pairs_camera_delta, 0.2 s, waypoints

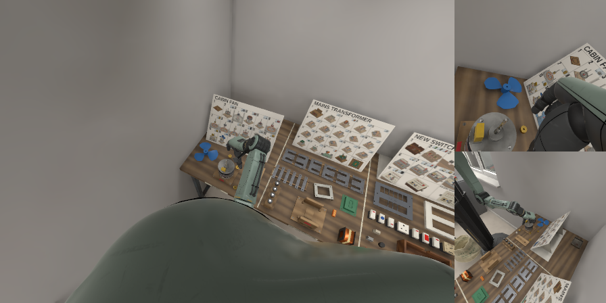R 36 27 987, -8 58 81, -48 -73 49, 73, tips 19 -8 149, 20 116 150, 8 52 89, -13 48 80. Base. Head -17 57. Camera 1001, 0 -54 -84

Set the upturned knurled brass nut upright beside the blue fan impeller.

position x=+6 y=+8 z=+16 rotation rx=+0.0 ry=-0.7 rz=+1.7 grip=-9 thumb thumb_x=+0 thumb_y=+9 thumb_z=+0 index index_x=-1 index_y=-4 index_z=+0 middle middle_x=+0 middle_y=+0 middle_z=+0 ring ring_x=+0 ring_y=+0 ring_z=+0 | base forward=+0 left=+0 turn_left=+0.0
